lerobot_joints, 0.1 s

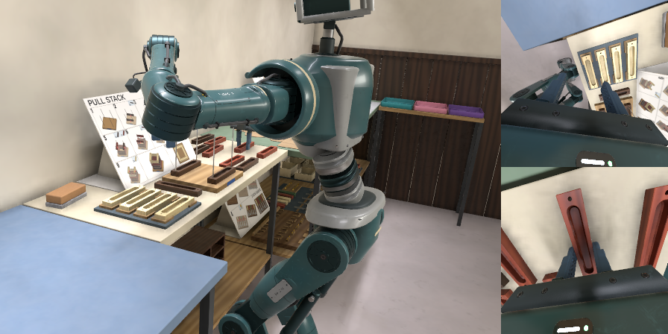R joints 81 57 -99 71 -89 74 -84, 515 -426 15, 0 0 -100, -99 -15 0, 31. L joints 91 86 -69 134 106 -106 -62, 290 330 225, 0 0 -100, 93 -37 0, 66. Torso joints 364. Base. Camera -401 1114 493, 47 -83 -30, -86 -51 6
{"right_j1.pos": 81.5, "right_j2.pos": 57.2, "right_j3.pos": -98.7, "right_j4.pos": 71.4, "right_j5.pos": -89.3, "right_j6.pos": 73.6, "right_j7.pos": -84.4, "right_grip.pos": 28, "left_j1.pos": 91.4, "left_j2.pos": 86.1, "left_j3.pos": -69.4, "left_j4.pos": 133.6, "left_j5.pos": 105.7, "left_j6.pos": -105.6, "left_j7.pos": -61.9, "left_grip.pos": 60, "t1.pos": 363.6, "forward.pos": 0.0, "left.pos": 0.0, "turn_left.pos": 0.0}

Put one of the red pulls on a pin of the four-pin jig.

{"right_j1.pos": 81.6, "right_j2.pos": 57.2, "right_j3.pos": -98.7, "right_j4.pos": 71.5, "right_j5.pos": -89.3, "right_j6.pos": 73.8, "right_j7.pos": -84.3, "right_grip.pos": 18, "left_j1.pos": 91.4, "left_j2.pos": 86.1, "left_j3.pos": -69.4, "left_j4.pos": 133.6, "left_j5.pos": 105.7, "left_j6.pos": -105.6, "left_j7.pos": -61.9, "left_grip.pos": 60, "t1.pos": 363.6, "forward.pos": 0.0, "left.pos": 0.1, "turn_left.pos": 0.0}
